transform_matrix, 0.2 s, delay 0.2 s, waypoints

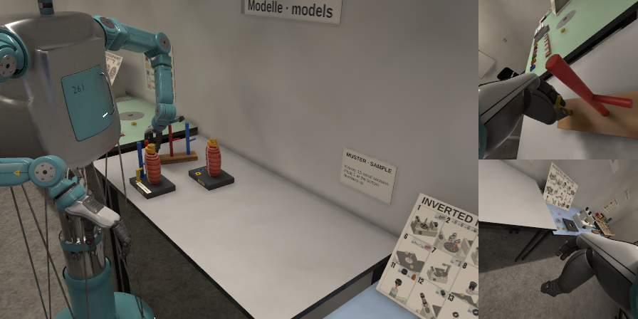R 367 -370 176, 1 0 -100, 100 0 1, 65, tips 15 7 125, 21 87 126, 4 87 125. L 89 454 62, 0 0 -100, 92 -40 0, 4, tips 16 -37 124, 21 -56 125, 3 -55 125. Base. Camera 851 -1048 750, -22 89 -41, 97 25 0
right matrix: -0.002 1.000 0.013 0.367 1.000 0.002 0.002 -0.370 0.002 0.013 -1.000 0.176; gripper: 0.065; thumb: 0.015 0.007 0.125; index: 0.021 0.087 0.126; middle: 0.004 0.087 0.125
left matrix: 0.399 0.917 0.000 0.089 0.917 -0.399 0.000 0.454 0.000 0.000 -1.000 0.062; gripper: 0.004; thumb: 0.016 -0.037 0.124; index: 0.021 -0.056 0.125; middle: 0.003 -0.055 0.125
base: 0.000 0.000 0.000

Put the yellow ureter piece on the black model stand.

right matrix: -0.002 1.000 0.018 0.367 1.000 0.002 0.002 -0.370 0.002 0.018 -1.000 0.176
left matrix: 0.394 0.919 -0.001 0.088 0.919 -0.394 0.002 0.455 0.001 -0.001 -1.000 0.078; gripper: 0.000; thumb: 0.016 -0.046 0.121; index: 0.020 -0.051 0.123; middle: 0.004 -0.053 0.124
